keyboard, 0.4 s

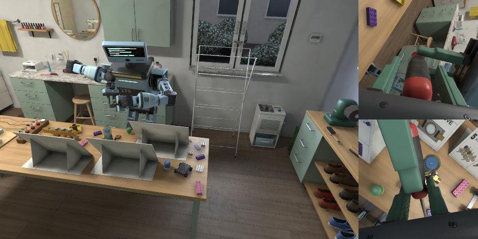R -485 760 1440, 9 86 -51, -73 -29 -62, 26. L -463 750 1419, -67 47 58, -13 -83 54, 56. Base. Camera 1057, 2 52 86, 100 -3 0

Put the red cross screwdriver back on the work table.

R> x26 L> d16 r11 s12
